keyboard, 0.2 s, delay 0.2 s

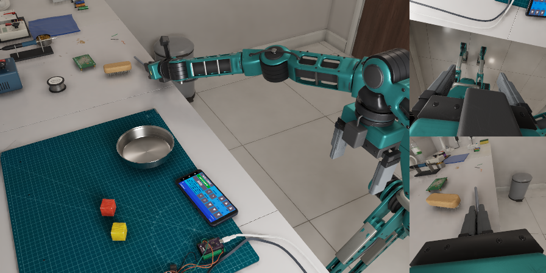R -196 707 1226, -55 37 75, 81 0 59, 8. L 281 529 536, 0 100 0, -45 0 89, 94. Camera 726, 0 64 77, 100 1 0

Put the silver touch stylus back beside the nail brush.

R> f2 x8
